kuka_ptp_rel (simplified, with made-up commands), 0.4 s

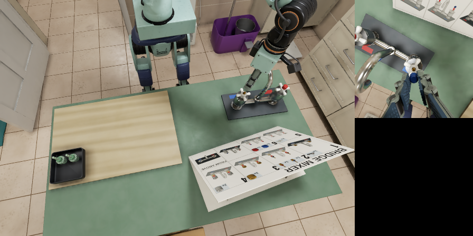R joints -24 30 10 91 -6 59 -6, 479 276 1067, 0 0 -100, 67 -74 0, 17. Torso joints 431. Base. Camera 804 -71 1639, -39 8 -92, 20 98 1

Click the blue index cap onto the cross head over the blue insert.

PTP_REL {A1 -0.16, A2 0.99, A3 -0.09, A4 0.36, A5 -0.21, A6 -1.30, A7 0.22}
GRIP(9.1)
